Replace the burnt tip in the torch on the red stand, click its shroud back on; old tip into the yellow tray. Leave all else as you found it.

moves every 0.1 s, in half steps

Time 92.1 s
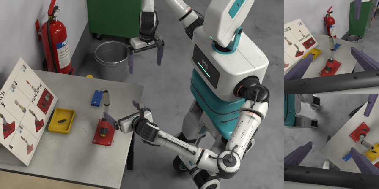C547 R512800572500600500410500457127e518730647 L485815524455542579587500550128e584793442

hold
hold
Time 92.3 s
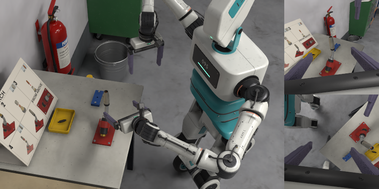C547 R512800572500600500410500457127e518730647 L485815524455542579587500550128e584793442

done
